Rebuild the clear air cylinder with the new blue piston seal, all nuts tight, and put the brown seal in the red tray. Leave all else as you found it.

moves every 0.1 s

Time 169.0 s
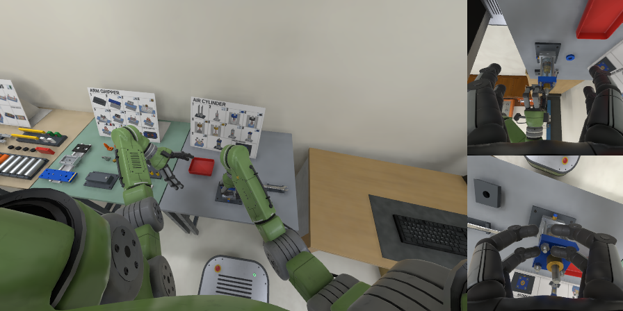C554 R502672329500600500400500491015t518484631i518515631m482515631r482485630e537632264 L447659345564576490515500599127t518574647i518426647m482426647r482574647e440614282

R497499499500527501500
hold
R501499499500501500500
hold
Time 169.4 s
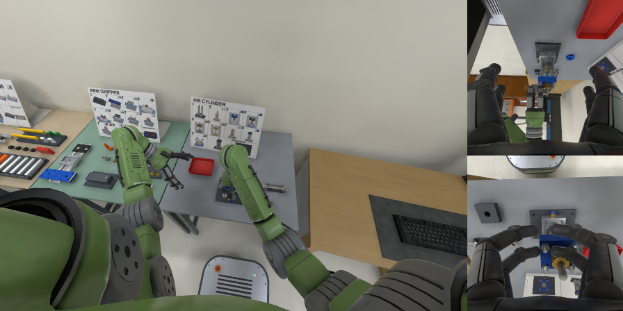C554 R501672329499600500401500515015t518484631i518515631m482515631r482485630e537633264 L447659345564576490515500599127t518574647i518426647m482426647r482574647e440614282

hold
Rt500504500i500497500m500497500r500503500
Rt500503499i500497499m500497499r500503499
Rt500509495i500486493m500487493r500513493
Rt500502500i500497500m500497500r500503500
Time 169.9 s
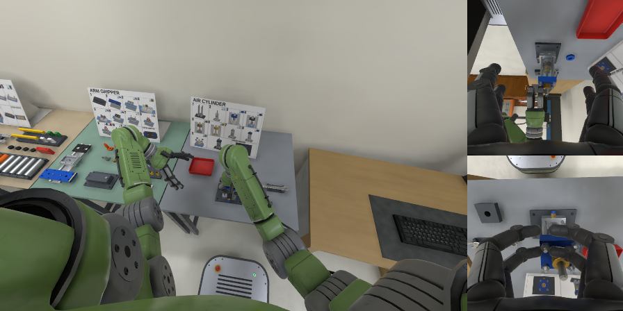C554 R501672329500600500401500515006t518489629i518511629m482513630r482487630e537633264 L447659345564576490515500599127t518574647i518426647m482426647r482574647e440614282

Rt500506497i500490495m500488494r500511494
Rt500510493i500485489m500478485r500522485
Rt500514490i500480484m500474480r500526480
Rt500496503i500506504m500498500r500502500
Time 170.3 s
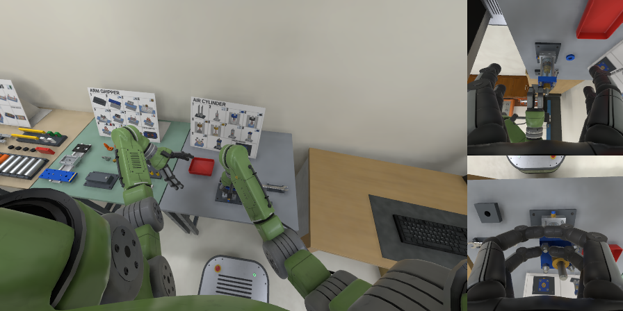C554 R501672329500600500401500515000t518494626i518505626m482513630r482487630e537633264 L447659345564576490515500599127t518574647i518426647m482426647r482574647e440614282

R501500499500499500500t500496504m500497500r500503500
R502500499500490500500
R504500499500481500500
R504500499500477500500m500496500r500504500
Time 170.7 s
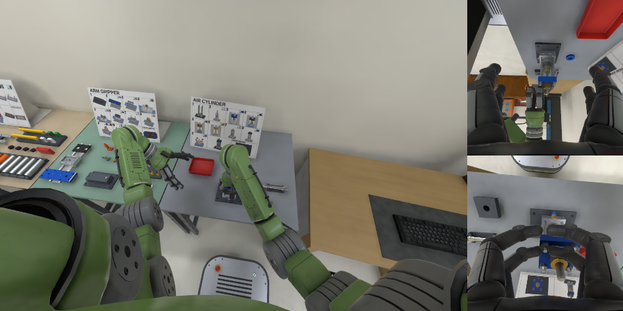C554 R502672329500600500400500501004t518490630i518510630m482512631r482487631e537632264 L447659345564576490515500599127t518574647i518426647m482426647r482574647e440614282

R504500499500478500500m500496499r500504499
R503500499500485500500m500496499r500505499
Rr500505498
Rm500496498
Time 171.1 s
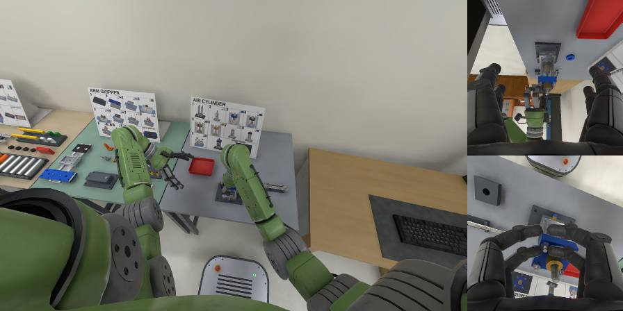C554 R503672330500600500402500480005t518490630i518511630m482512632r482488632e537632264 L447659345564576490515500599127t518574647i518426647m482426647r482574647e440614282

Rr500506497
R501500499500498500500m500495498
R503500499500488500500
R505500500500477500500m500495497r500507496
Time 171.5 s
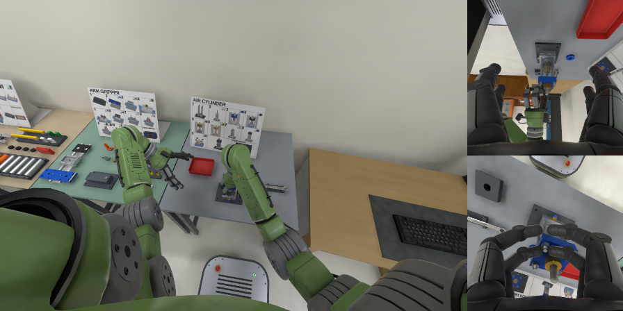C554 R503672330500600500405500469005t518490630i518511630m482512632r482488632e537631264 L447659345564576490515500599127t518574647i518426647m482426647r482574647e440614282

R505500500500471500500
R505500500500472500500
R503500500500482500500m500494497
R502500499
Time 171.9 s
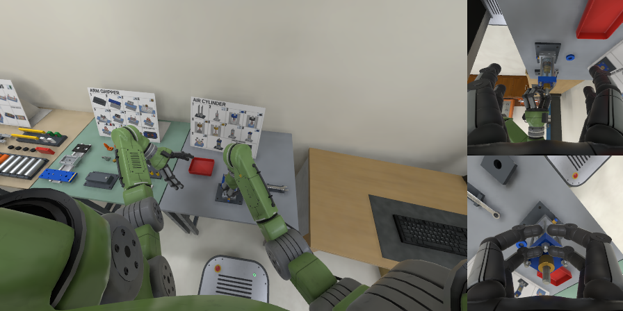C554 R504672330500600500420499440005t518490630i518511630m482512631r482489631e538630264 L447659345564576490515500599127t518574647i518426647m482426647r482574647e440614282

Rr500507496
hold
R501500499500498500500m500493496
R503500500500486500500
R504500502501472500500
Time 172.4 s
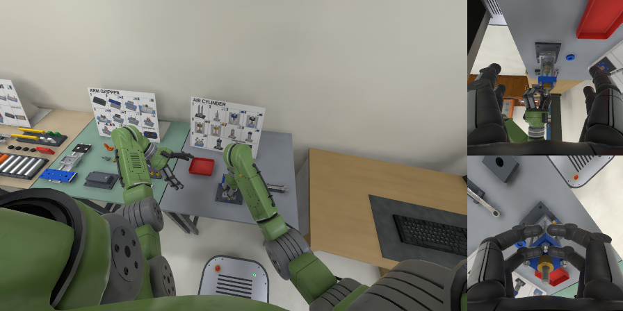C554 R505672330500600500424500434005t518490630i518511630m482512631r482489631e538630264 L447659345564576490515500599127t518574647i518426647m482426647r482574647e440614282

R505500503501465500500r500507495
R504500503500463500500m500492496r500508495
R504500504500464500500
R503500504501466500500
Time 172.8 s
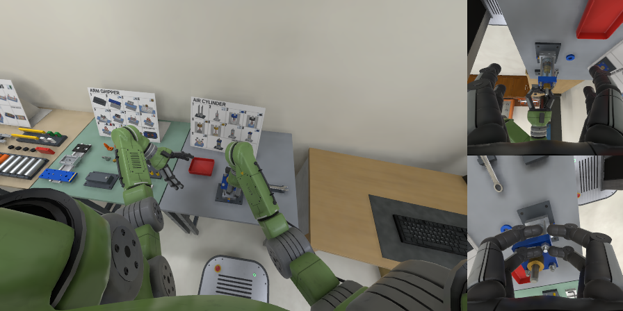C554 R506672332500600500460499408005t518490630i518511630m482512631r482488631e539628265 L447659345564576490515500599127t518574647i518426647m482426647r482574647e440614282

R502499502501478500500
Rm500491496
Rr500509495
hold
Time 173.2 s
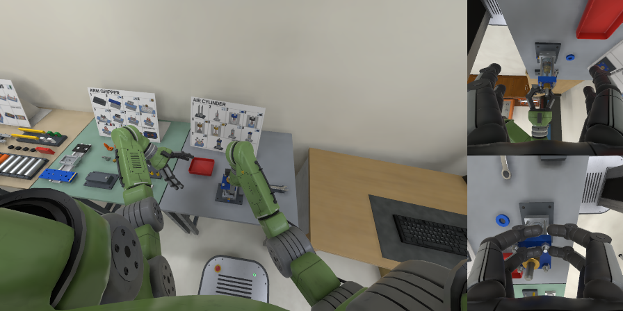C554 R506672333500600500485500401005t518490630i518511630m482512631r482488631e539627265 L447659345564576490515500599127t518574647i518426647m482426647r482574647e440614282

Rt500497500i500503500m500494496r500506495
Rt500495500i500505500m500497496r500503496
hold
Rm500498496r500502496
Rm500499497
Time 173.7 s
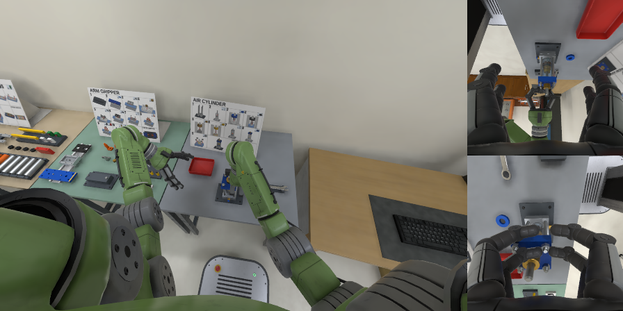C554 R506672333500600500485500401014t518485630i518515630m482512629r482488629e539627264 L447659345564576490515500599127t518574647i518426647m482426647r482574647e440614282

R501499499m500499498r500501498
R501499499500503500500m500502501r500497502
R500500496500517500500m500504503r500495504
R499500494500533500500m500504503
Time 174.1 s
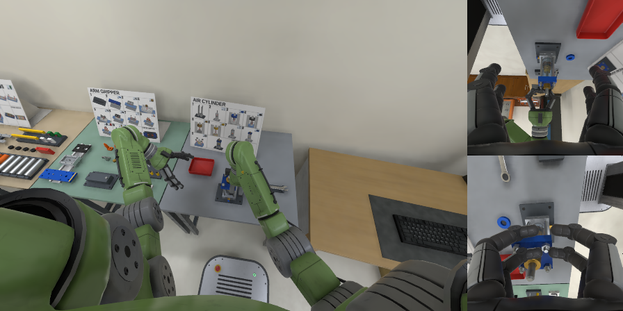C554 R506672333500600500476500403015t518485630i518515630m482513629r482487629e538627264 L447659345564576490515500599127t518574647i518426647m482426647r482574647e440614282

R498500493500542500500
R497499493500544500500
R496499493500543500500
R496500495499543500500
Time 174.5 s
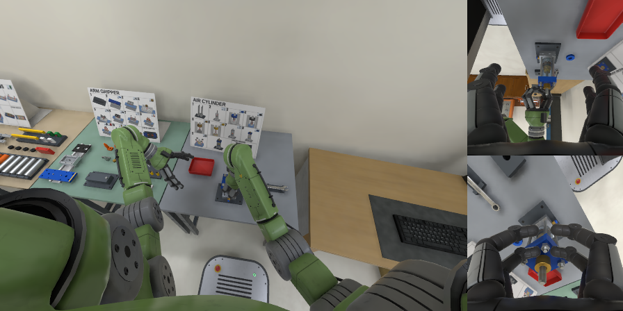C554 R505672330500600500424500435015t518485630i518515630m482515630r482485630e538630263 L447659345564576490515500599127t518574647i518426647m482426647r482574647e440614282

R495500496499544501500
R495500497500544501500
R494499498500544500500
R494499499500540500500
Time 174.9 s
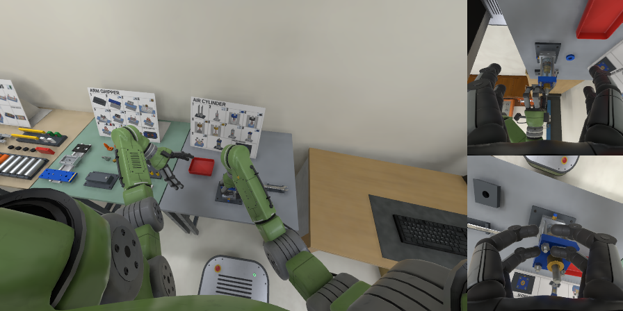C554 R503672329499600500401499484015t518485630i518515630m482515630r482485630e537632264 L447659345564576490515500599127t518574647i518426647m482426647r482574647e440614282

R496499499500526500500
hold
R501499499500502500500
hold
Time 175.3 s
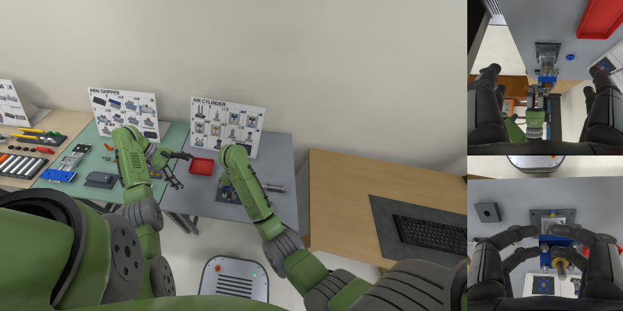C554 R501672329500600500401500515015t518485630i518515630m482515630r482485630e536633265 L447659345564576490515500599127t518574647i518426647m482426647r482574647e440614282

hold
Rt500504500i500497500m500498500r500503500
Rt500506500i500495500m500495500r500505500
hold
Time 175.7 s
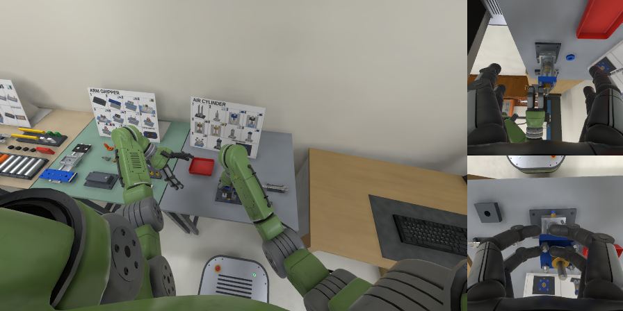C554 R501672330500600500401500515007t518489630i518512630m482513630r482487631e536633265 L447659345564576490515500599127t518574647i518426647m482426647r482574647e440614282

Rt500504500i500495500m500495500r500501500
Rt500503500i500495500m500501500r500500499
Rt500503500i500495500m500500499r500500499
Rt500503500i500495500
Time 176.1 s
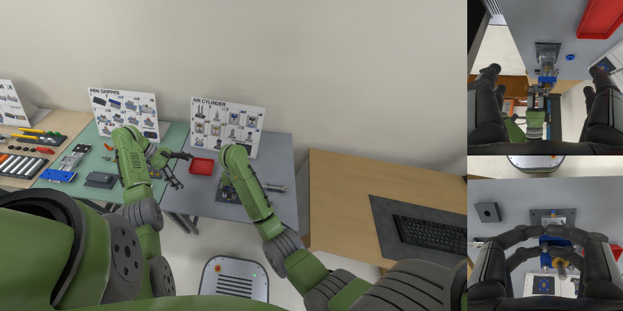C554 R501672330500600500401500515000t518493631i518507631m482512630r482486631e536633265 L447659345564576490515500599127t518574647i518426647m482426647r482574647e440614282

Rt500499500i500499500m500499500
Rt500504497i500493495m500491496r500509496
Rt500511491i500482486m500481488r500520488
Rt500518485i500474477m500472477r500529477
Rt500518485i500474476m500470474r500531474
R501499498500498500500i500474477
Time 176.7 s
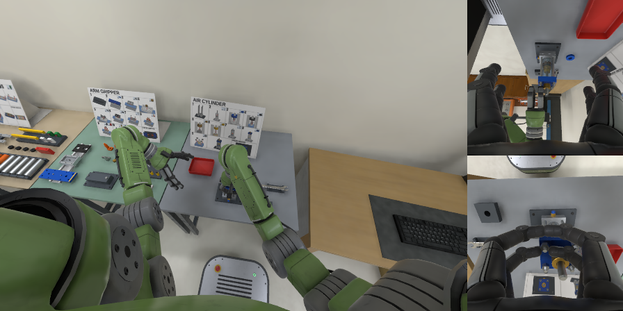C554 R501672330500600500401500515000t518495629i518505629m482512630r482487631e536633265 L447659345564576490515500599127t518574647i518426647m482426647r482574647e440614282

R503499498500490500500r500531475
R504499498500482500500m500469475
R505500499500477500500
R505500499500477500500
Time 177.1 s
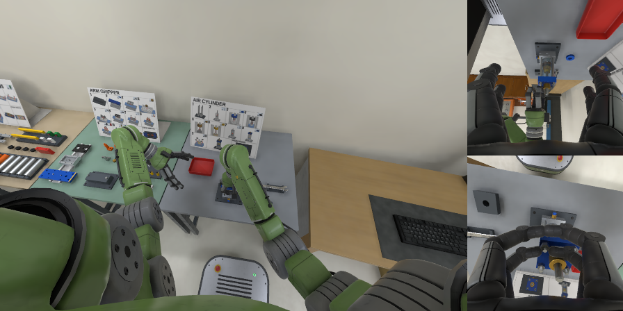C554 R502672329500600500400500493000t518495629i518505629m482512631r482487631e537632264 L447659345564576490515500599127t518574647i518426647m482426647r482574647e440614282

R504500499500485500500
hold
hold
hold
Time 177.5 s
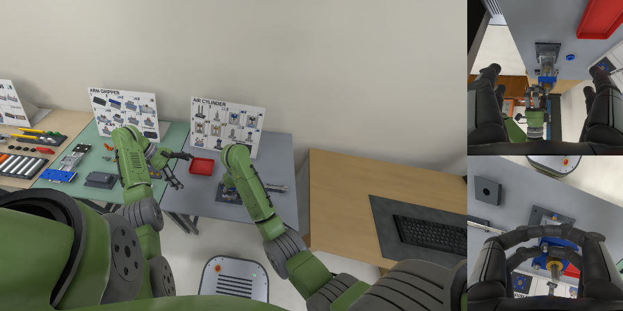C554 R503672330500600500402500480000t518495629i518505629m482512631r482487631e537632264 L447659345564576490515500599127t518574647i518426647m482426647r482574647e440614282

R504500499501483500500
R506500500501466500500
R507500502500459500500
R507500503500458500500
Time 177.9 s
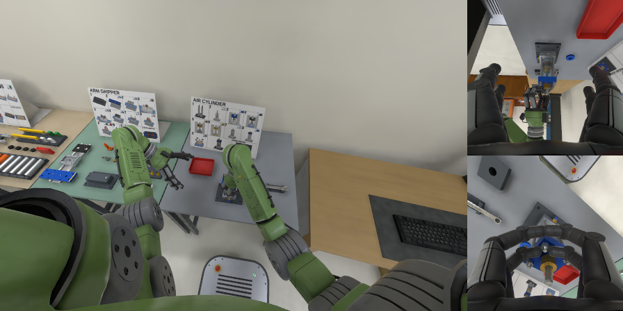C554 R504672330500600500416500445000t518495629i518505629m482512631r482487631e538631264 L447659345564576490515500599127t518574647i518426647m482426647r482574647e440614282

R506500503500457500500
R505500504500457500500
R505500505500458500500m500469474
R504499505501461500500
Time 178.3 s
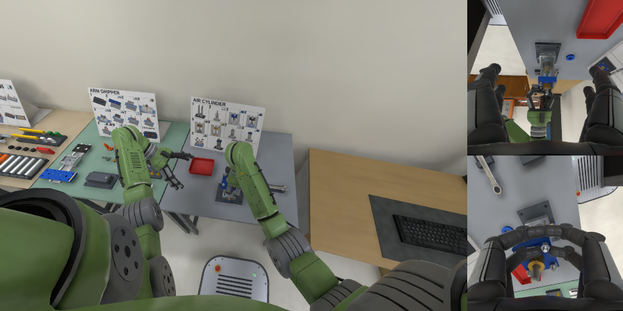C554 R506672332499600499463499407000t518495629i518505629m482513631r482487631e538628265 L447659345564576490515500599127t518574647i518426647m482426647r482574647e440614282

R503499503501474500500
hold
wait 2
Rt501515488i500477480m500471477r500528477
Rt500506495i500489491m500482488r500518488
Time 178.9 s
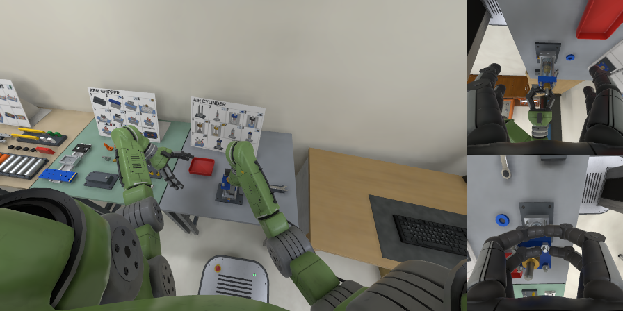C554 R506672333500600500486500401000t519495629i518505629m482513631r482487631e539627265 L448659345564576490515500599127t518574647i518426647m482426647r482574647e440614282

Rt500494500i500505499m500497497r500503497
Rt500490502i500511502m500503500r500497500
Rm500504500
Rr500496500
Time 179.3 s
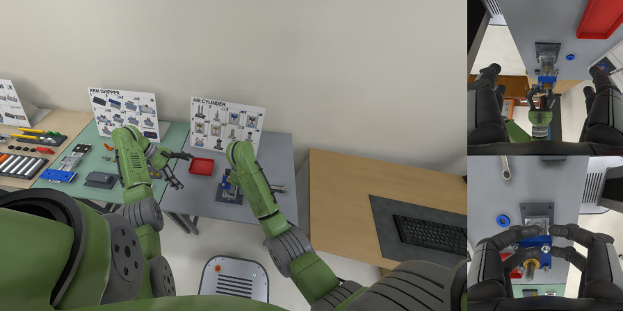C554 R507672333500600500485500401010t518486630i518512629m482514630r482486630e539627265 L447659345564576490515500599127t518574647i518426647m482426647r482574647e440614282

Rm500502500r500498500
hold
R500500497500509500500m500499500
R499500495500526500500r500501500
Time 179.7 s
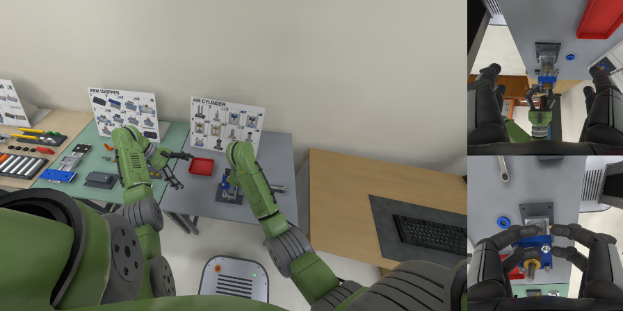C554 R506672333500600500476500403015t519485630i518515630m482516631r482484630e539628265 L447659345564576490515500599127t518574647i518426647m482426647r482574647e440614282

R499500493500539500500
R498499493500544500500
R497499493500544500500
R495499494500543500500
